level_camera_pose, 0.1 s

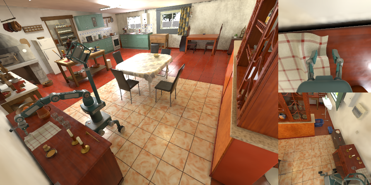R -1345 959 800, -12 98 -18, -82 1 58, 39. Base. Camera 1000, -6 56 83, 99 10 0
R164740450488598482418501558039 B500500500

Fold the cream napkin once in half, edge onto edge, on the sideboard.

R165745451490598485418500558039
